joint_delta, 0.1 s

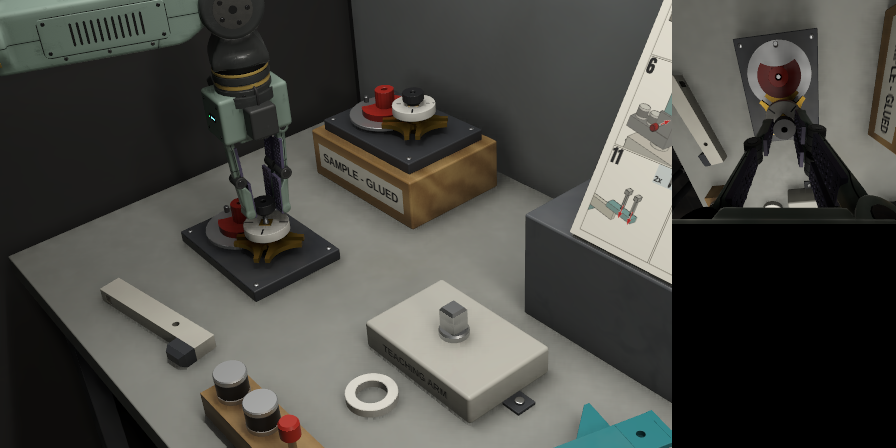R joints -61 104 87 103 75 90 -107, 714 69 91, 0 0 -100, 90 -43 0, 26. Torso joints 619. Base. Camera 12 -597 664, 66 52 -54, 57 -82 -10

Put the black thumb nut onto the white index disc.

R500499501501502498500493
